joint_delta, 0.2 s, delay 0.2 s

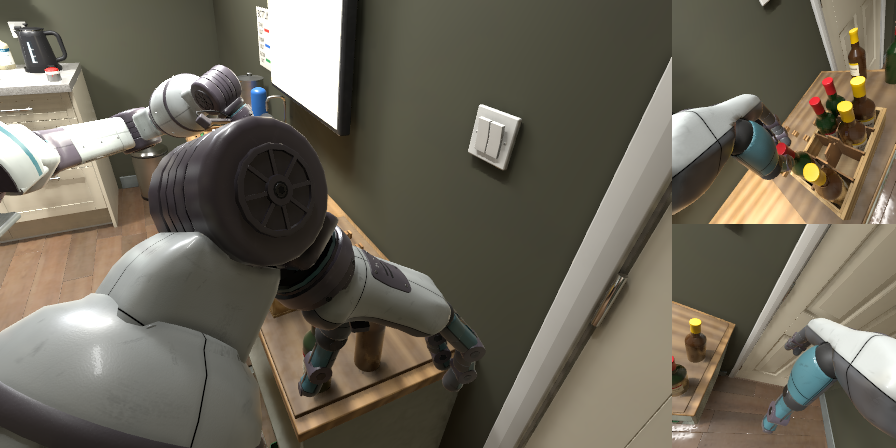R joints 112 55 -45 114 -115 100 -134, 734 -278 1067, 1 0 -100, 100 0 1, 119, tips 21 -14 152, 30 130 154, 6 130 155. L joints 86 72 -29 128 72 -81 32, 644 326 975, 5 0 -100, -96 26 -5, 14, tips 22 -39 153, 31 -75 155, 6 -73 154. Torso joints 282. Base. Camera 636 -504 1397, 16 83 -54, 99 -17 4

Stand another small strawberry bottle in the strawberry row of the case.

Rt500500500i500500500m500500500 L497501500501498503501486t502488497i499509497m500502499 B500500500
